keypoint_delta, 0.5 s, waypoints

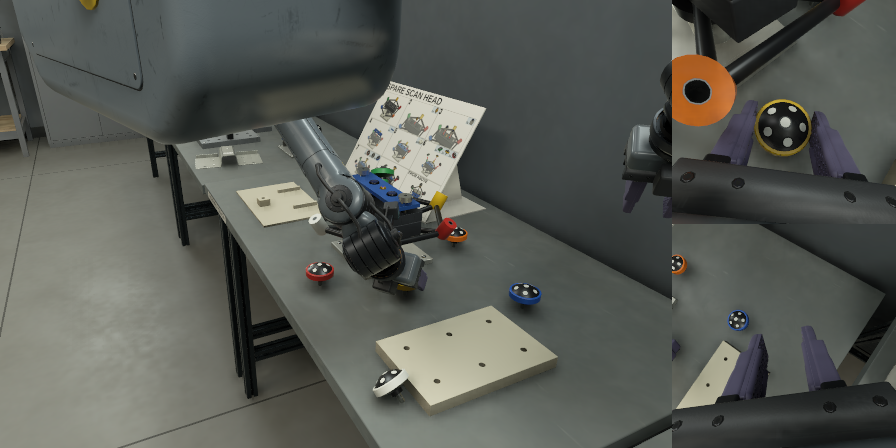R 413 265 625, 22 82 53, 93 0 -38, 36. L 126 494 813, 37 65 67, 88 0 -48, 53. Base. Camera 531, 0 43 90, 100 0 0

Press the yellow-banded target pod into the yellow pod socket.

L494486490491501505510501495 B500500500
